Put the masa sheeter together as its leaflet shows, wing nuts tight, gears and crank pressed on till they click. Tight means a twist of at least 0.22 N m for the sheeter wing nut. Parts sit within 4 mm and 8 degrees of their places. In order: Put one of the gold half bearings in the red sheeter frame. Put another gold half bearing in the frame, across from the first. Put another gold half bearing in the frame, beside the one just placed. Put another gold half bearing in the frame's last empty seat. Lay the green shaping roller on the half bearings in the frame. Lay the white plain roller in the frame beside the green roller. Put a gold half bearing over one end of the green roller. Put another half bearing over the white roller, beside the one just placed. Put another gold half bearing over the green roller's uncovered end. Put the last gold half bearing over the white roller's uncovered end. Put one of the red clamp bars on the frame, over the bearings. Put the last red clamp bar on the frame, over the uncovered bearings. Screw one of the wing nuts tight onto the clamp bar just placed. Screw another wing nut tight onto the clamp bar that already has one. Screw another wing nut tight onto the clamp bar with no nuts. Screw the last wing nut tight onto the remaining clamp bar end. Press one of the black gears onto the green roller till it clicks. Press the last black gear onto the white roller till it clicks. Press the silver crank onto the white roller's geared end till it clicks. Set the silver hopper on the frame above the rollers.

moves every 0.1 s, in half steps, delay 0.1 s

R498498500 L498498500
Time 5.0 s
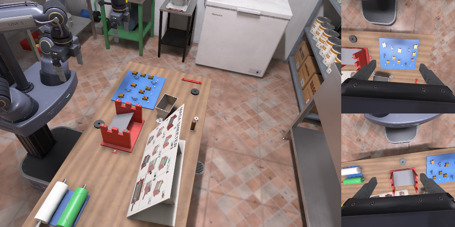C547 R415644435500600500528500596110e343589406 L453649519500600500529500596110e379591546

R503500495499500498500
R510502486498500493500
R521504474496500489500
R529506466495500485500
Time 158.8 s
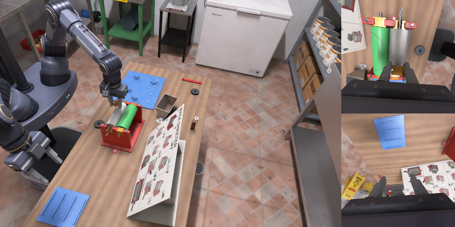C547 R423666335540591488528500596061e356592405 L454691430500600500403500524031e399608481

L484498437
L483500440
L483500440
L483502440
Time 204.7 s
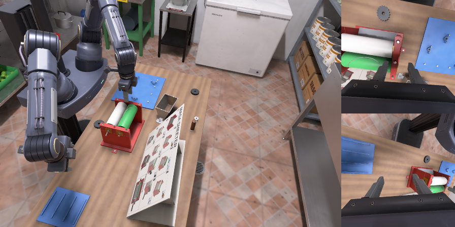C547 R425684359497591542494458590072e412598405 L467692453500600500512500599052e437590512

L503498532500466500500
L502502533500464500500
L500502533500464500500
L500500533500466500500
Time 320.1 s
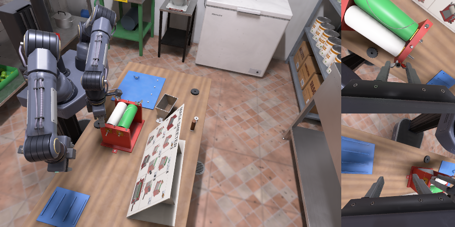C547 R425684359497591542494458590072e412598405 L442694411500600500510500401039e442612487

L499502504500594500500
L499502504500596500500
L499502504500594500500
L499500504500596500500
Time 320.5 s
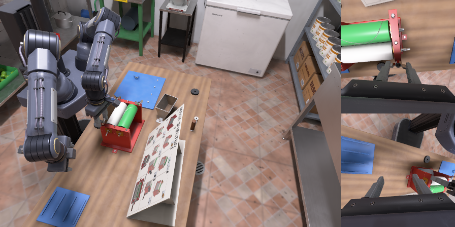C547 R425684359497591542494458590072e412598405 L442694411500600500443500418039e446614487

L499500504500594500500
L499502504500578500500
L499502504500560500500
L499502504500534500500
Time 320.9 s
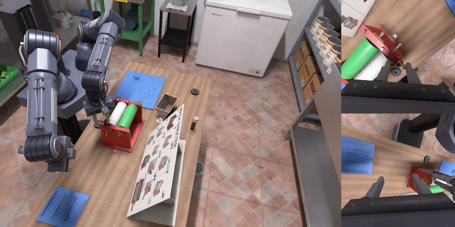C547 R425684359497591542494458590072e412598405 L442694412500600500407500463039e449617488

hold
hold
L500498502500500500500
hold
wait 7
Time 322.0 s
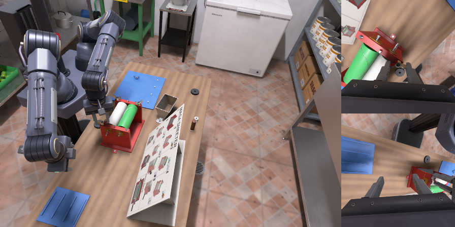C547 R425684359497591542494458590072e412598405 L442694412500600500405500468039e449617488

L500498502500500500514
L500498502500500500510
hold
hold
L497500503500488500500
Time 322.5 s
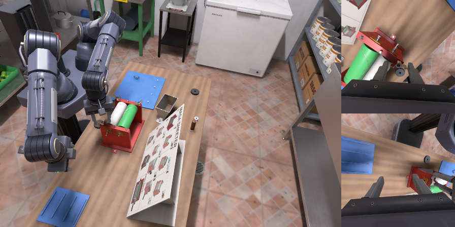C547 R425684359497591542494458590072e412598405 L443694411500600500405500468049e449617488

L497502503500466500500
L497500503498440500500
L499500504498414500500
L499498504500400500500
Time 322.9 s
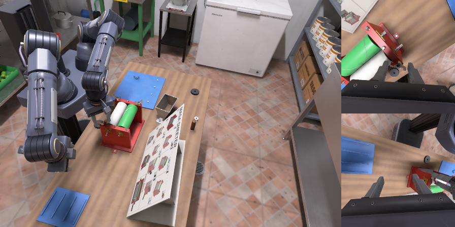C547 R425684359497591542494458590072e412598405 L442695412500600499426500432049e447615488

L499498504500396500500
L498498501500396500500
L499498504500394500500
L500498502500396500500
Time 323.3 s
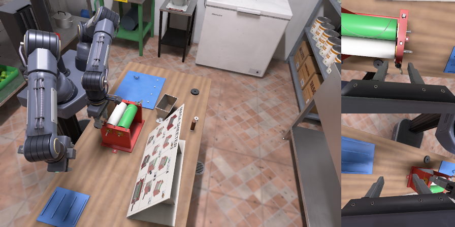C547 R425684359497591542494458590072e412598405 L442695412500600500496500400049e442612487

L500498502500396500500
L497498503500396500500
L497498503500394500500
L498498501500398500500
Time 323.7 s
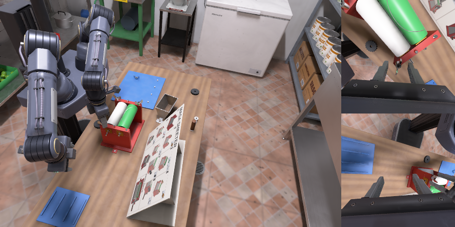C547 R425684359497591542494458590072e412598405 L442695412500600500568500426049e437610486

L500498502500396500500
L499498504500394500500
L499498504500394500500
L500498502500396500500
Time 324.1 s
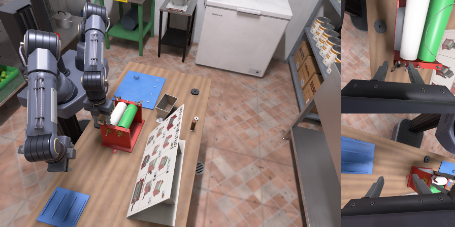C547 R425684359497591542494458590072e412598405 L443694412500600500600500495049e432608485

L500498502500394500500
L498498501500396500500
L499498504500396500500
L499500504500394500500
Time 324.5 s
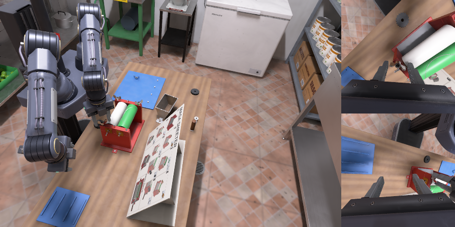C547 R425684359497591542494458590072e412598405 L443694412500600500574500568049e426607483

L499500504500396500500
L498498501500396500500
L498498501500396500500
L500498502500396500500
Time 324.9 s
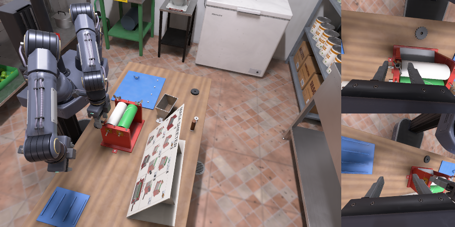C547 R425684359497591542494458590072e412598405 L443694412499600500504500600049e420607481

L499498504500396500500
L499498504500396498500
L498500501500396498500
L498498501498394500500
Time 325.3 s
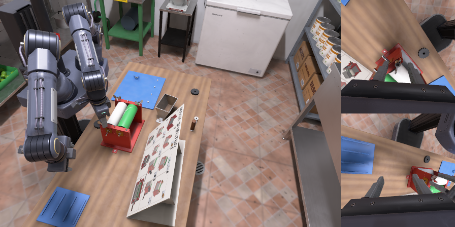C547 R425684359497591542494458590072e412598405 L442695412500600500432500574049e414608479

L499498504498396500500
L499498504500396500500
L500498502500394500500
L500498502500406500500
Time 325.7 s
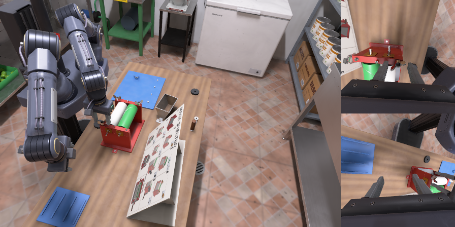C547 R425684359497591542494458590072e412598405 L443694412500600500400500505049e408609478

L500498502500428500500
L500498502500454500500
hold
L497500503
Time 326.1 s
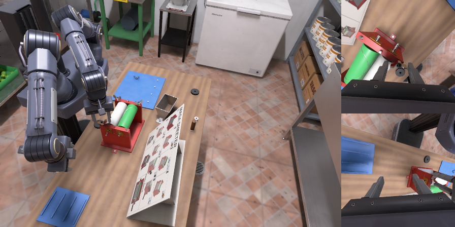C547 R425684359497591542494458590072e412598405 L443694412500600500405500468049e406611477

hold
L497498503500500500479
hold
L500498502
hold
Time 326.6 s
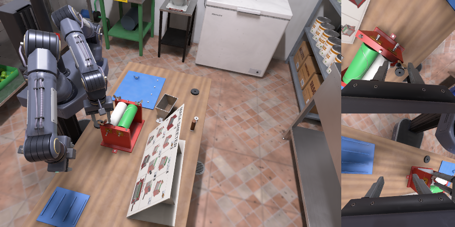C547 R425684359497591542494458590072e412598405 L442694412500600500405500468046e406610477

hold
hold
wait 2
L499498504499520498500
L499498504499544498500
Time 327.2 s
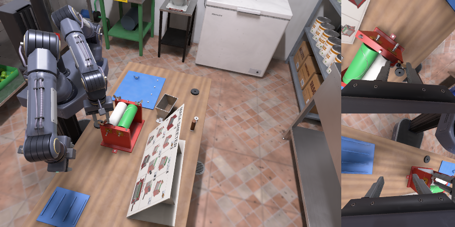C547 R425684359497591542494458590072e412598405 L442694412500600500405500469039e406610477

L499500504500570500500
L499500504500588500500
L499500504500598500500
L499500504500598500500e519498505
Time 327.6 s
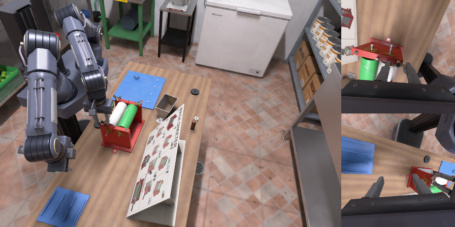C547 R425684359497591542494458590072e412598405 L442694412500600500403500524039e411608479

L499500504500600500500
L499500504500598500500
L499500504500598500500
L499500504500598500500
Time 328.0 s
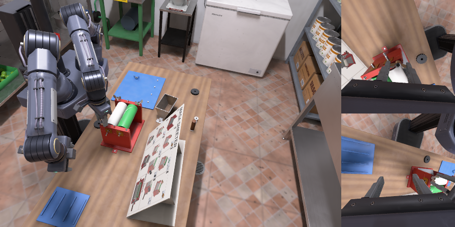C547 R425684359497591542494458590072e412598405 L443694412500600500444500583039e416607480

L499500504500600500500
L499500504500598500500
L497500503500598500500
L497500503500600500500
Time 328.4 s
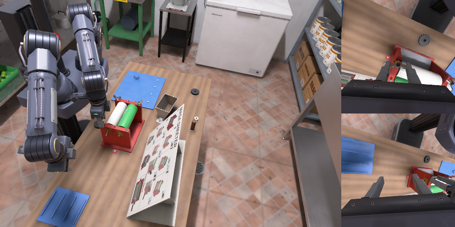C547 R425684359497591542494458590072e412598405 L443694412500600500515500599039e422607482

L497500505500600500500
L499500506498600500500
L499500506500600500500
L499500506500598500500
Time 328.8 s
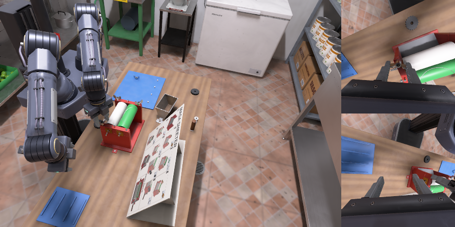C547 R425684359497591542494458590072e412598405 L443694411500600500578500563039e427607484

L499500506500600500500
L499498506502598500500
L499498506502598500500
L499498506500598500500
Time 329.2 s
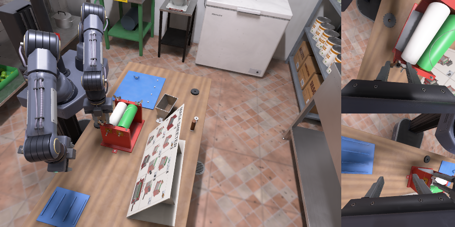C547 R425684359497591542494458590072e412598405 L443694411500600500600500493039e433608485

L499498506500598500500
L499498506500598500500
L499498506500600498500
L499498506500598498500
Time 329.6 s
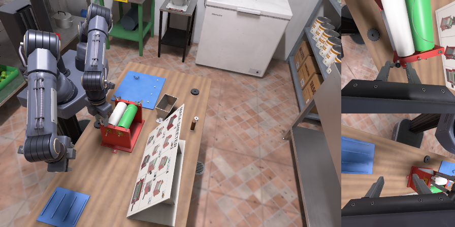C547 R425684359497591542494458590072e412598405 L442695411500600500570500428039e438610486

L499498506500598500500
L499498504500600500500
L499498504500598500500
L499498504500598500500
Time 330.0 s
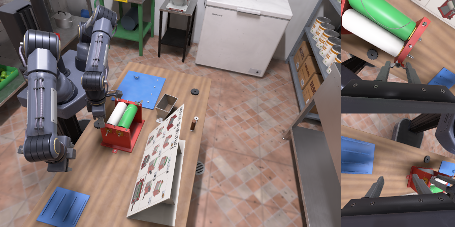C547 R425684359497591542494458590072e412598405 L442695411500600500503500400039e443613487

L501498504500598500500
L501498504500600500500
L499500504500598500500
L499500504500596500500
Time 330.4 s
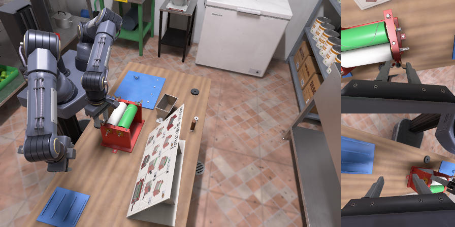C547 R425684359497591542494458590072e412598405 L442695412500600500435500424039e447616488

L499498504500576500500
L499498504500556500500
L499498504500532500500
hold
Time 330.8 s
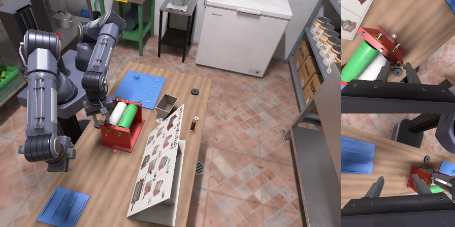C547 R425684359497591542494458590072e412598405 L442695412500600500406500466039e450618488

hold
L499498504500498500514
L499498504500498500510
hold
hold
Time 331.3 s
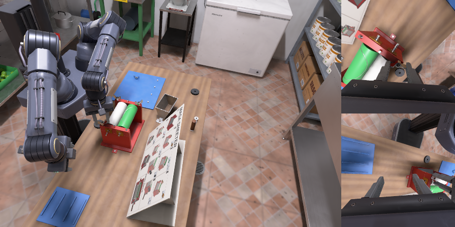C547 R425684359497591542494458590072e412598405 L442695412500600500405500468043e450618488

hold
hold
L498498501498496500500
L498498501498478500500
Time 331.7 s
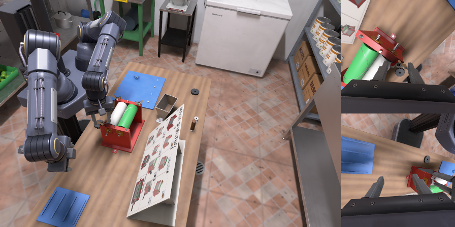C547 R425684359497591542494458590072e412598405 L442695412500600500406500467049e450617488

L500498502500456500500
L500498502500428500500
L499498504500406500500
L497498503500398500500
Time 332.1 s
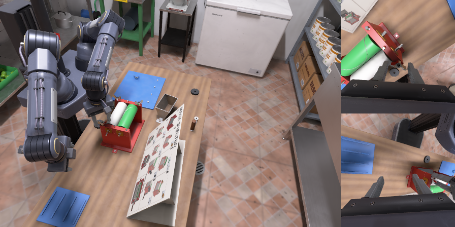C547 R425684359497591542494458590072e412598405 L443695412500600500427500432049e447615488

L498498501500396500500
L498498501500396500500
L500498502500394500500
L499498504500396500500
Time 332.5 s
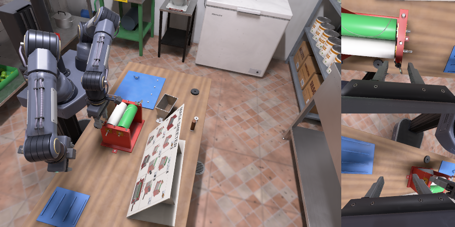C547 R425684359497591542494458590072e412598405 L442695412500600500496500400049e442612487

L499498504500396500500
L499500504500394500500
L500500502500394500500
L498498501500394500500
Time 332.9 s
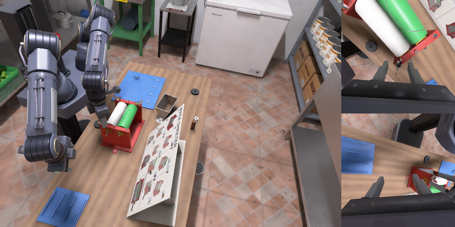C547 R425684359497591542494458590072e412598405 L443695412500600500567500426049e437610486

L498496501500394500500
L499498504500396500500
L499500504500396500500
L500500502500396500500
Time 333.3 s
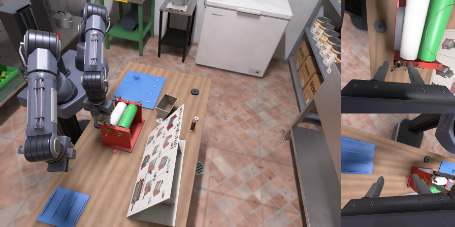C547 R425684359497591542494458590072e412598405 L443695412500600500600500496049e431608485

L500498502500396500500
L497498503500394500500
L497498503500394500500
L500498502500396500500
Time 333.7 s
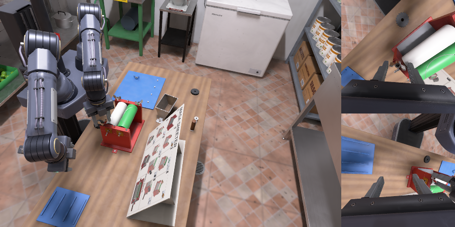C547 R425684359497591542494458590072e412598405 L443695412500600500574500567049e425607483

L500498502500394500500
L499498504500396500500
L497498503500396500500
L499500504498396500500
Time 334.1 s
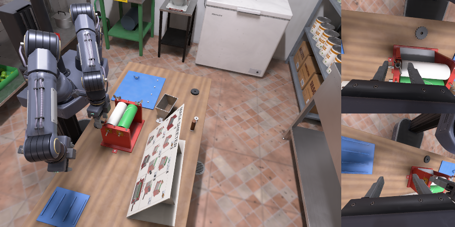C547 R425684359497591542494458590072e412598405 L443695412500600500503500600049e419607481

L500500502498398500500
L500498502500394500500
L500498502500394500500
L498498501500396500500
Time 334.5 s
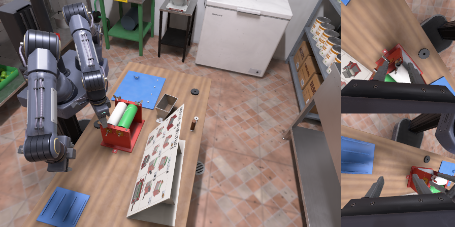C547 R425684359497591542494458590072e412598405 L443695412500600500433500574049e414608479

L497498503500394500500
L500498502500394500500
L499500504500398500500
L499498504500416500500
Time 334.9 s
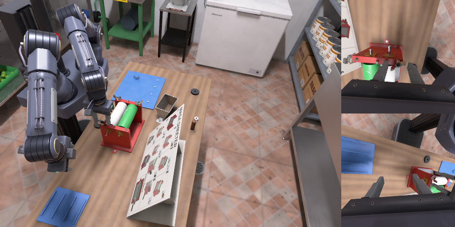C547 R425684359497591542494458590072e412598405 L443695412500600500400500505049e408610477

L497498503500440500500
L498498501498468500500
hold
L500498502
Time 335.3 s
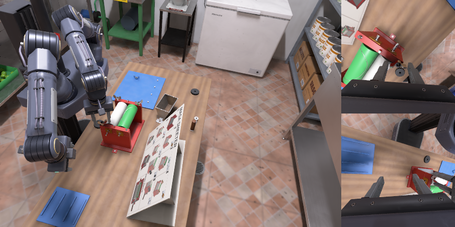C547 R425684359497591542494458590072e412598405 L442695412500600499406499467049e406610477

L500498502500502498479
hold
L499500504500500500500
L499500504
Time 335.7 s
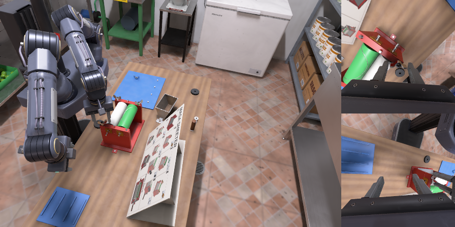C547 R425684359497591542494458590072e412598405 L442694412500600499405500468040e406610477

hold
hold
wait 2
L499500504500520500500
L499500504500544500500e507502498
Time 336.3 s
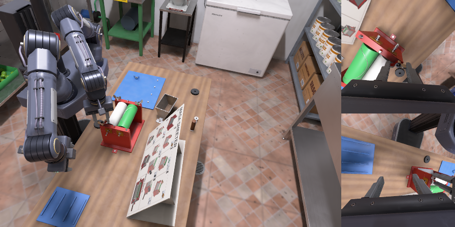C547 R425684359497591542494458590072e412598405 L442694412500600499404500473039e406610477

L499500504500570500500
L499500504500588500500
L499500504502598500500
L499500504500598500500
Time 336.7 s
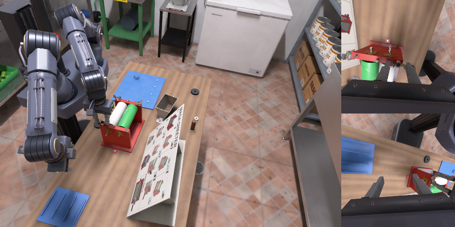C547 R425684359497591542494458590072e412598405 L442695412500600500406500534039e410609478

L499500504500598500500
L499500504500598500500
L499500504500600500500
L499500504500598500500
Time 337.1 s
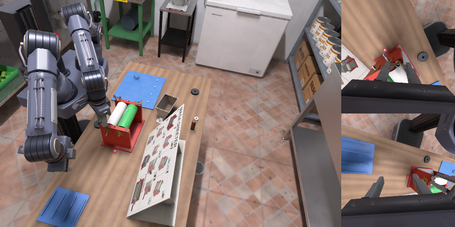C547 R425684359497591542494458590072e412598405 L443695412500600500452500588039e416607480

L499500504500600500500
L499500504500598498500
L499500504500598498500
L499500504500598500500
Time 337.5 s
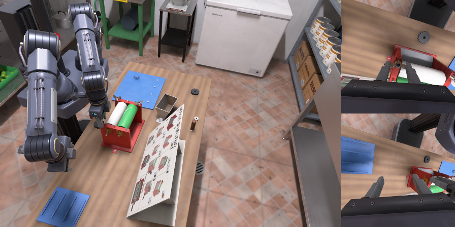C547 R425684359497591542494458590072e412598405 L443695412500600500524500597039e422607482

L499500506500600500500
L499500506500598500500
L499500506500598500500
L499500506500598500500
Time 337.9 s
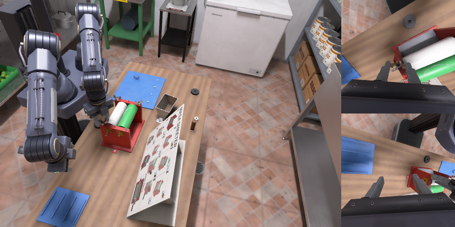C547 R425684359497591542494458590072e412598405 L443695411500600500583500555039e428607484

L499500506500598500500
L499500506500600500500
L499500506500600500500
L499500506500598498500
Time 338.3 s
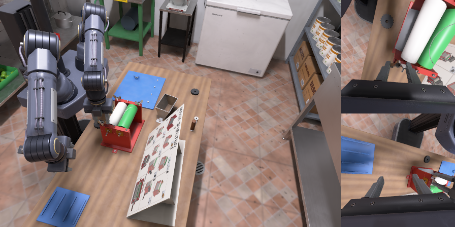C547 R425684359497591542494458590072e412598405 L443695411500600499599500484039e434608485

L499500506500596498500
L499500506500600498500
L501500506500598498500
L501500506500600498500
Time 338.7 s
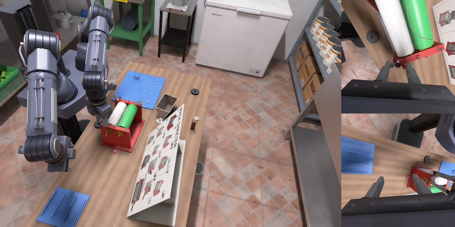C547 R425684359497591542494458590072e412598405 L442695411500600500563500422039e439610486

L501500506500598498500
L501500506500596498500
L499500506500598500500
L499500504500598500500
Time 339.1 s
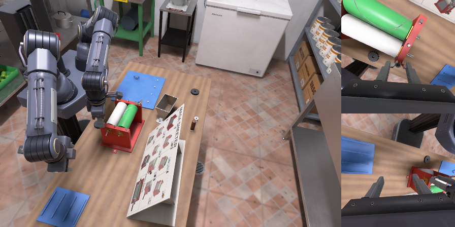C547 R425684359497591542494458590072e412598405 L442695411500600500494500400039e444613487

L499500504500598500500
L501500504500598500500
L501500504500598500500
L501500504500596500500
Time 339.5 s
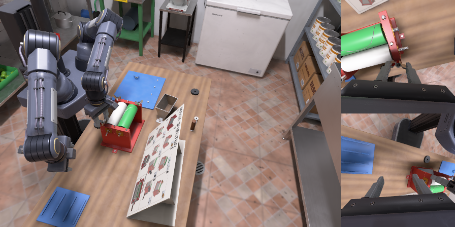C547 R425684359497591542494458590072e412598405 L442695412500600500428500431039e448616488

L499500504500578500500
L499500504500556500500
L499500504500530500500
hold
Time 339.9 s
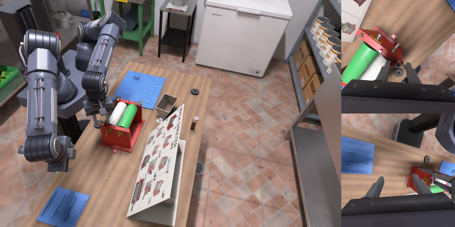C547 R425684359497591542494458590072e412598405 L442695412500600500405500467039e450618488

hold
L499500504500500500515
L499500504500500500510
hold
hold
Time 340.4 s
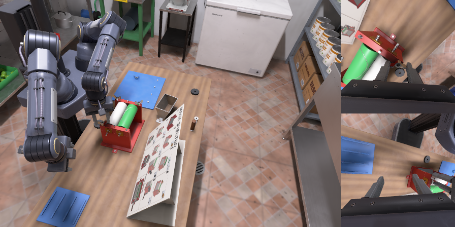C547 R425684359497591542494458590072e412598405 L442695412500600500405500468054e450618488

hold
hold
L500498502498496500500
L500498502498478500500
L499498504500454500500
